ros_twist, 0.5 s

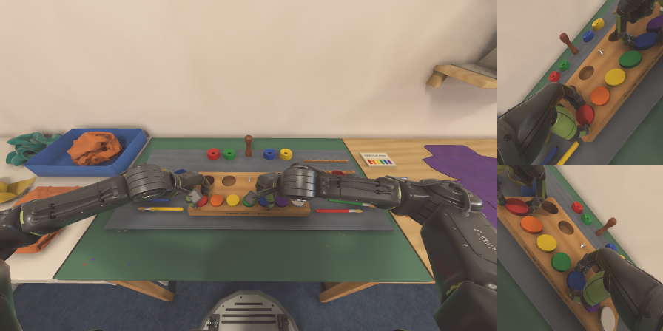R 414 -55 62, -1 0 -100, 94 34 0, 35, tips 15 20 124, 24 69 125, 6 70 125, -10 40 61, -21 40 55. L 417 163 62, -1 -1 -100, -94 35 0, 34, tips 15 -20 124, 24 -70 125, 7 -69 125, -10 -40 61, -21 -39 55. Base. Head 0 45. Camera 103 1 531, 71 0 -71, 0 -100 0

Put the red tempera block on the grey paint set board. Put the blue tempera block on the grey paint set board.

right_twist: {linear: {x: 0.028, y: -0.001, z: 0.073}, angular: {x: 0.00, y: 0.00, z: 0.00}}
right_gripper: {position: 0.020}
right_thumb: {thumb_x: 0.000, thumb_y: 0.000, thumb_z: 0.000}
right_index: {index_x: 0.000, index_y: 0.000, index_z: 0.000}
right_middle: {middle_x: 0.000, middle_y: 0.000, middle_z: 0.000}
right_ring: {ring_x: 0.000, ring_y: 0.001, ring_z: -0.006}
right_little: {little_x: -0.001, little_y: 0.002, little_z: -0.005}
left_twist: {linear: {x: 0.027, y: 0.003, z: 0.073}, angular: {x: 0.00, y: 0.00, z: 0.00}}
left_gripper: {position: 0.019}
left_thumb: {thumb_x: -0.002, thumb_y: 0.014, thumb_z: 0.004}
left_index: {index_x: 0.001, index_y: -0.004, index_z: 0.002}
left_middle: {middle_x: -0.002, middle_y: -0.007, middle_z: 0.003}
left_ring: {ring_x: 0.000, ring_y: -0.002, ring_z: -0.008}
left_little: {little_x: -0.002, little_y: -0.003, little_z: -0.006}
cmd_vel: {linear: {x: 0.000, y: 0.000}, angular: {z: 0.000}}
head: {pan: 0.00, tilt: 0.00}
